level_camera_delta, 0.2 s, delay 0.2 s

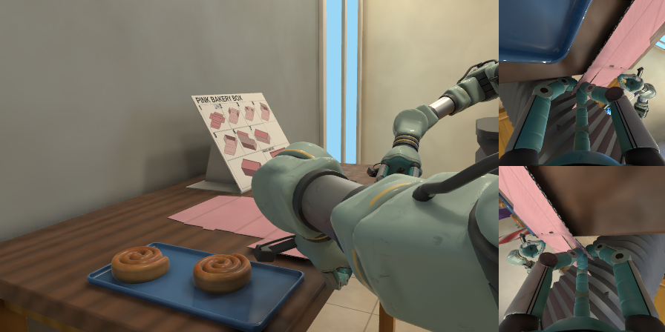R 313 253 844, -39 65 -65, 91 38 -16, 1, tips 0 -6 145, 13 7 146, -4 3 145. L 138 252 550, 39 65 66, -58 -38 72, 1, tips 0 5 145, 13 -8 146, -5 -3 145. Base. Camera 1067, -1 18 98, 100 4 0

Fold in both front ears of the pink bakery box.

R490475493534498479530t500524483i467482473m529482472 L504473511466499520530t500475482i468519472m530517471 B500500500
